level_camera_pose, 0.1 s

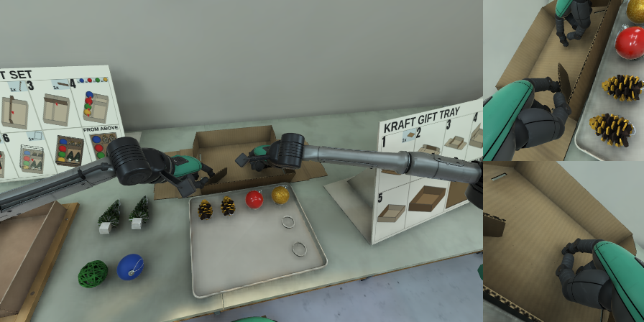R 73 474 408, -1 100 2, -24 -2 97, 0, tips 32 78 94, 29 110 121, 5 41 64, -10 38 59, -22 38 54. L -112 435 310, 0 100 0, -50 0 -87, 0, tips 33 -78 95, 28 -110 121, 5 -40 64, -10 -38 59, -22 -38 55. Base. Head -14 38. Camera 483, 2 72 70, 100 -3 0
R518619352499600502476498597000t500500500i500500500m500500500r500500500l500500500 L472609327500600500450500413000t500500500i500500500m500500500r500500500l500500500 B500500500 E500500

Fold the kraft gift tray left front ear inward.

R519620352500600499476501597000i499493502r500499501 L475609325500600500448500414000i500499500m500501501
